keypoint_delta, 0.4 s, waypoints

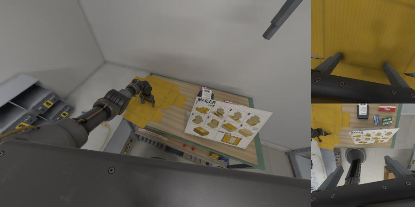R 340 114 279, 0 100 0, 99 0 -12, 110. L -72 764 517, -1 100 0, -87 0 50, 110. Base. Head 7 56. Camera 790, 0 83 56, 100 0 0

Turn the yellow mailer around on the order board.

R499500501 L504510501500500498502500501 B500500500 E500499
